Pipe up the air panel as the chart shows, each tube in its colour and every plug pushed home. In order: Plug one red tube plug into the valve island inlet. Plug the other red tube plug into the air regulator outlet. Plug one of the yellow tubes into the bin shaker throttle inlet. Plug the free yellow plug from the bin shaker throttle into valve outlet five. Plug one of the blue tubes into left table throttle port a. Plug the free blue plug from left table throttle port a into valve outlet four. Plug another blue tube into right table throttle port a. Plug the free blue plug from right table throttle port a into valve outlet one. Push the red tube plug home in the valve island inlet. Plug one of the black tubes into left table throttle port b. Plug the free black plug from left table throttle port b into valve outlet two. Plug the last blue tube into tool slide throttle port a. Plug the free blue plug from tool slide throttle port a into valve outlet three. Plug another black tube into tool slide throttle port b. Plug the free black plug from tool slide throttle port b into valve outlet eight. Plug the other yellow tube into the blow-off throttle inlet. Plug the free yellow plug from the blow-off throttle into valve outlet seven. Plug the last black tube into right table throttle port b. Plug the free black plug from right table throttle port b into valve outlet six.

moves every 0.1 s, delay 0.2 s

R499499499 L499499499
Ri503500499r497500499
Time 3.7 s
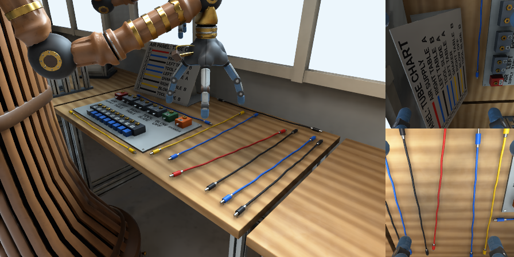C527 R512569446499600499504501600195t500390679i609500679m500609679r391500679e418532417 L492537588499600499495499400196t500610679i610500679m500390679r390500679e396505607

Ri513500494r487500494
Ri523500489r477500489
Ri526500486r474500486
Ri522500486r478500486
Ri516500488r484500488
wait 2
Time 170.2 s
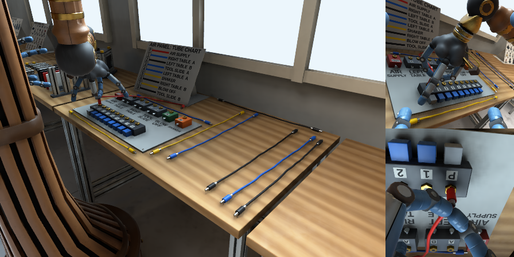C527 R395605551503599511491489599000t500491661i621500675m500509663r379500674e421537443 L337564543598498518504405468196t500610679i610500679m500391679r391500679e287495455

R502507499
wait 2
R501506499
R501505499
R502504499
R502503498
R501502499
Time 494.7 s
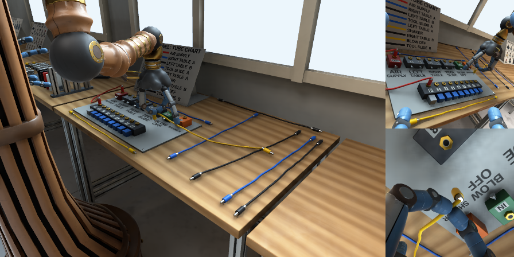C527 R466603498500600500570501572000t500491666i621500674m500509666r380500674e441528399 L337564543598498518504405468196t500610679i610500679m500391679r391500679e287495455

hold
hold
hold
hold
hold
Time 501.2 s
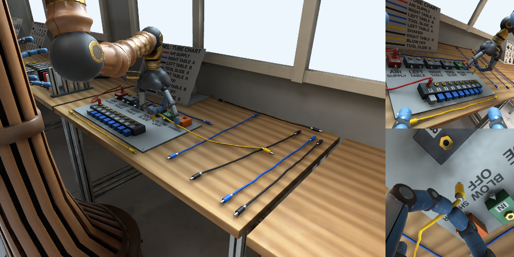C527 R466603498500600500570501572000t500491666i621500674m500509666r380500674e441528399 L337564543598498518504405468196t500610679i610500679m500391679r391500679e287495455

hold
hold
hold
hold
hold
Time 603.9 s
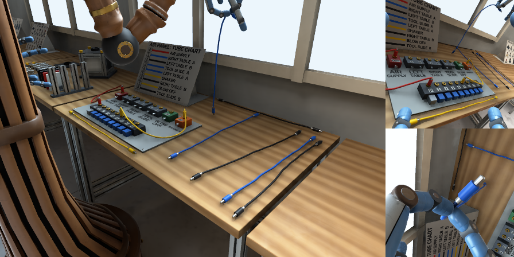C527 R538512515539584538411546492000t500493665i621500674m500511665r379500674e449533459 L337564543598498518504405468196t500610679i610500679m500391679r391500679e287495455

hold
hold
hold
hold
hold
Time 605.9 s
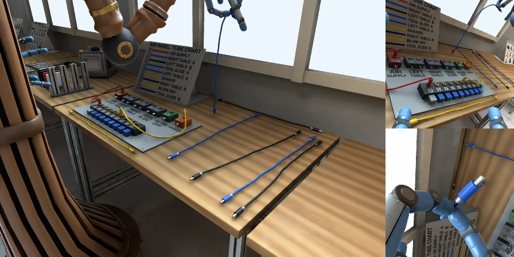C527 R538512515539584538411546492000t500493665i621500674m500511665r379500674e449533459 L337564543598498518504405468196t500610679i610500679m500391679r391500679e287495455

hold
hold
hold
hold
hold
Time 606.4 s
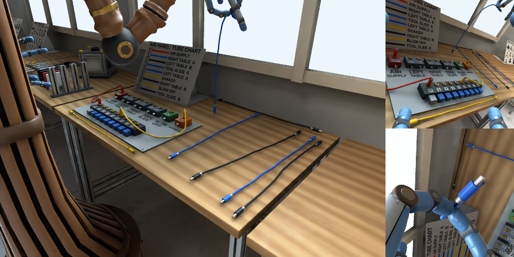C527 R538512515539584538411546492000t500493665i621500674m500511665r379500674e449533459 L337564543598498518504405468196t500610679i610500679m500391679r391500679e287495455

hold
hold
hold
hold
hold
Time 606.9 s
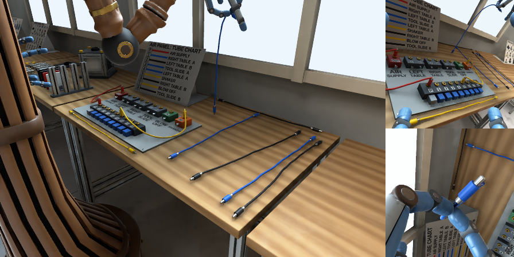C527 R538512515539584538411546492000t500493665i621500674m500511665r379500674e449533459 L337564543598498518504405468196t500610679i610500679m500391679r391500679e287495455

hold
hold
hold
hold
hold
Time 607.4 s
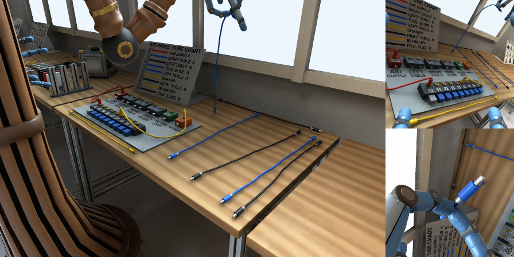C527 R538512515539584538411546492000t500493665i621500674m500511665r379500674e449533459 L337564543598498518504405468196t500610679i610500679m500391679r391500679e287495455

R493499500502502501500
R485499500503505503500
R479500501504509504500
R475501502505511505500
R474502503505511506500
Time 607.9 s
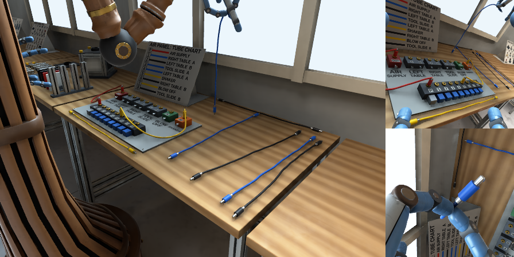C527 R534512515539584538410543498000t500493665i621500674m500511665r379500674e447533458 L337564543598498518504405468196t500610679i610500679m500391679r391500679e287495455

R475502502505511506500
R477501503505511505500
R478501503505511506500
R478501505505512506500
R479503506505512506500
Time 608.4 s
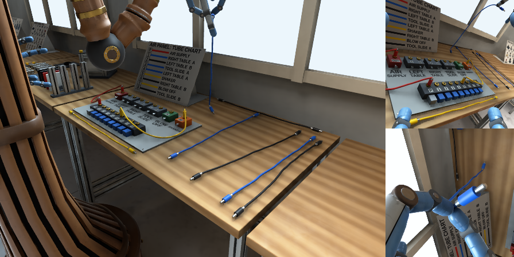C527 R521513517539584538408533522000t500493665i621500674m500511665r379500674e439535453 L337564543598498518504405468196t500610679i610500679m500391679r391500679e287495455

R480503508505511506500
R481503509505511506500
R482503510505511506500
R483503510505511506500
R484504510504511506500
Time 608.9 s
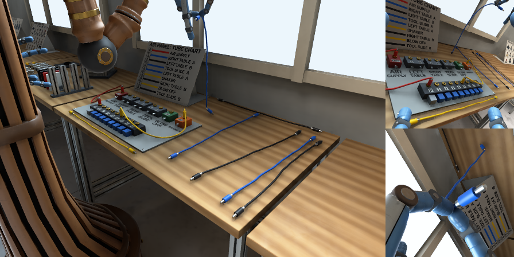C527 R510515521539584537413520545000t500493665i621500674m500511665r379500674e434536450 L337564543598498518504405468196t500610679i610500679m500391679r391500679e287495455

R485504510504511506500
R486504510505511506500
R487504510505511507500
R487504509504511507500
R488504509504511506500
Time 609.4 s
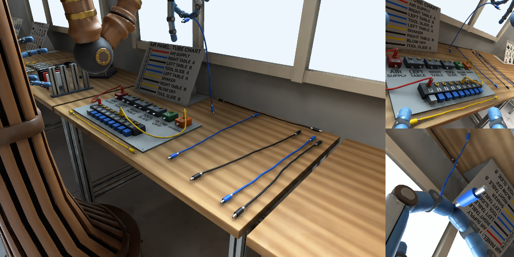C527 R501517526537585537424506564000t500493665i621500674m501511665r379500674e431537449 L337564543598498518504405468196t500610679i610500679m500391679r391500679e287495455

R489505509504512506500
R490505510504512506500
R490505510504511506500
R489505509505511506500
R489506510505511506500
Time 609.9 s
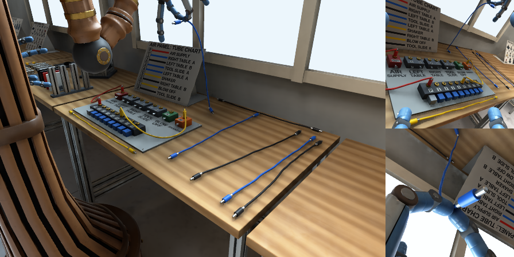C527 R495520532535587535440492580000t500493665i621500674m501511665r379500674e431537450 L337564543598498518504405468196t500610679i610500679m500391679r391500679e287495455

R488506511504511506500
R487506511504511507500
R487506511504512507500
R485506512503512507500
R485505512502510506500
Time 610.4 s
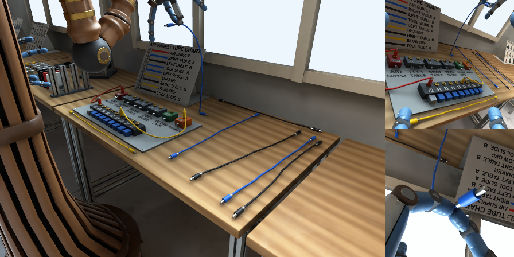C527 R488524537533588535461479590000t500493665i621500674m501511665r379500674e430537450 L337564543598498518504405468196t500610679i610500679m500391679r391500679e287495455

R491503507502506504500
R497501502
hold
hold
hold
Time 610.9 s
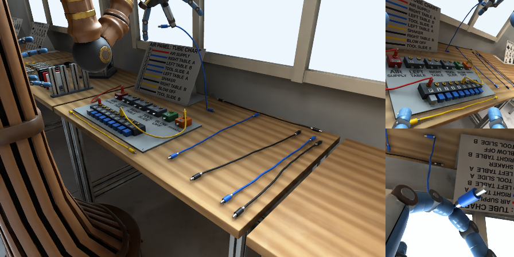C527 R483526542531589534474474593000t500493665i621500674m501511665r379500674e430537452 L337564544598498518504405468196t500610679i610500679m500391679r391500679e287495455

hold
hold
hold
R493503506501505503500
R486506513502510506500
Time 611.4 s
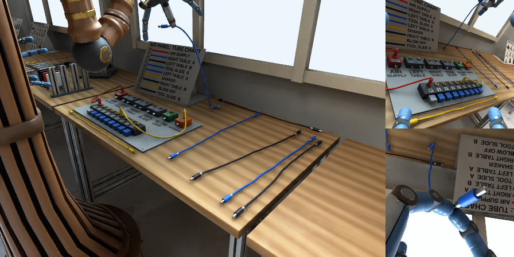C527 R483526542530589534474474593000t500493665i621500674m501511665r379500674e430537452 L337564543598498518504405468196t500610679i610500679m500391679r391500679e287495455

R482508516502512507500
R482508516503512507500
R481510516503511507500
R479511515502511507500
R478514517500510508500
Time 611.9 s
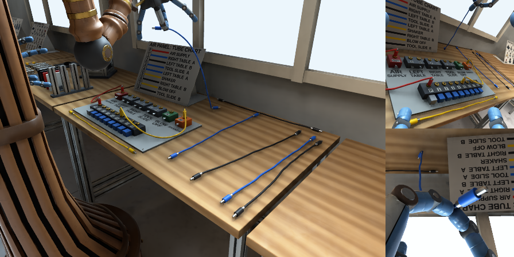C527 R475530549527591532495468595000t500493665i621500674m501511665r379500674e430536455 L337564544598498518504405468196t500610679i610500679m500391679r391500679e287495455

R478518519499510508500
R476522521498509508500
R475525521498509509500
R473526521498509509500
R473526521498508508500
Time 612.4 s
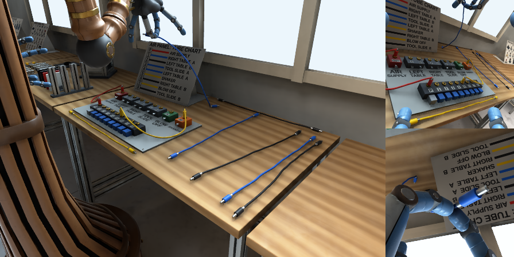C527 R462540560519595526518471594000t500493665i621500674m501511665r379500674e430535460 L337564543598498518504405468196t500610679i610500679m500391679r391500679e287495455

R474527519498507507500
R476528518497506506500
R477528518496504505500e495497512
R477529517496502504500
R478531516496501504500
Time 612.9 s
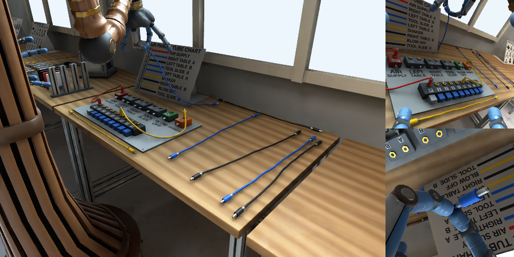C527 R448555571510598518535480591000t500493665i621500674m501511665r379500674e430534466 L337564544598498519504405468196t500610679i610500679m500391679r391500679e287495455

R482532516496502504500
R484531515496502503500
R484529514496501503500
R485527512496501503500
R487525512497501503500
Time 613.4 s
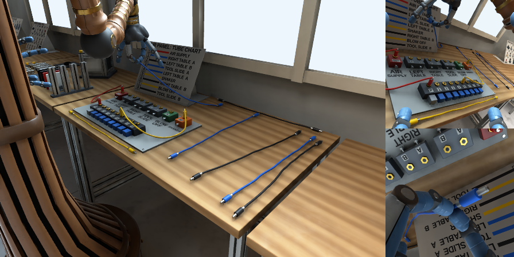C527 R437573580505600508540491591000t500493665i621500674m501510665r379500674e428532474 L337564544598498518504405468196t500610679i610500679m500391679r391500679e287495455

R488524511498501502500
R489522511499500501500
R491521509499500501500
R492520508
R493519507500500501500
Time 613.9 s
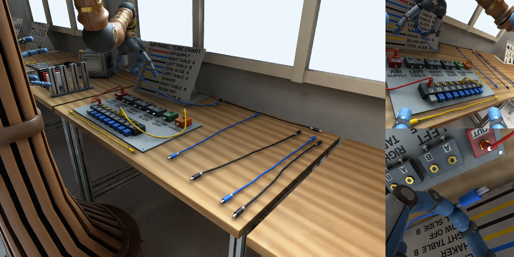C527 R430587587501600501542498591000t500493665i621500674m501510665r379500674e427529482 L337564544598498518504405468196t500610679i610500679m500391679r391500679e287495455

R493517505499499501500
R495512504
R498508503500500501500
hold
R500500499
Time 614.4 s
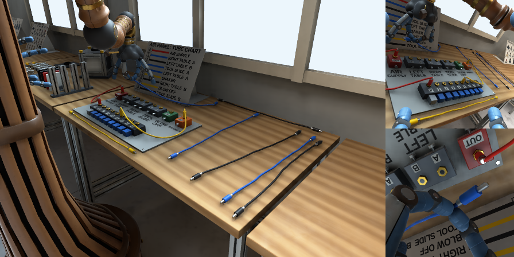C527 R426596591500600499541500591000t500493665i621500674m501510665r379500674e427527487 L337564544598498518504405468196t500610679i610500679m500391679r391500679e287495455

hold
hold
hold
hold
hold
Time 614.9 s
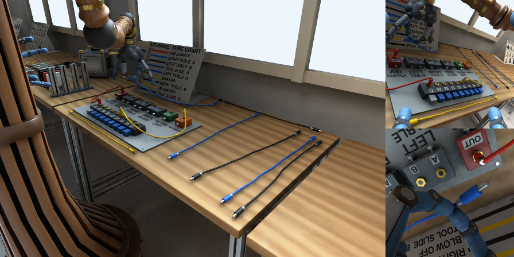C527 R426596591500600499542501591000t500493665i621500674m501510665r379500674e427526487 L337564544598498518504405468196t500610679i610500679m500391679r391500679e287495455

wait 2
R499503502
R497508506
R496512509
R495514510
R495516507
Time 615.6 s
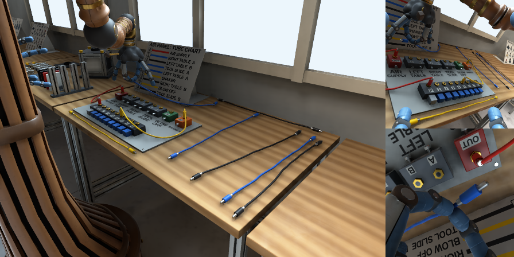C527 R425598592500600499542501591000t500493665i621500674m501510665r379500674e427526489 L337564544598498518504405468196t500610679i610500679m500391679r391500679e287495455

R495515505
R496514502
R496514501
R496510500
R496506499
